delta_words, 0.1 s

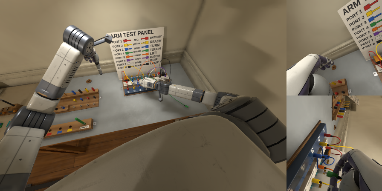R 20 631 541, -11 54 84, -99 -8 -8, 2, tips 18 34 106, 19 57 107, 7 45 62, -10 43 56, -22 41 51. L -255 385 445, 0 100 0, 46 0 -89, 96, tips 15 12 123, 21 -106 124, 4 -106 125, -13 -107 122, -28 -104 102. Base. Camera 740, 0 84 54, 100 0 0

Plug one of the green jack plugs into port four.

R left 2 down 3 away 11 tipaway 3 ccw 3 tipright 2 close 2t501504498i501494497m500500500r500500500l501499501 L right 0 B500500500
